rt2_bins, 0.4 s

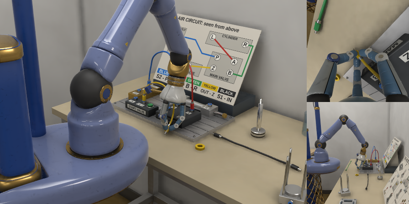R 397 168 28, -25 -10 -96, 89 36 -27, 8, tips 0 -10 145, 12 5 146, -12 4 145. Base. Camera -334 -1049 731, 44 80 -40, 87 -49 0

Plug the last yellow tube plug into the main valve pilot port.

0 133 136 178 135 111 140 255 128 128 128 128 129 128 128 128 128 128 128 128
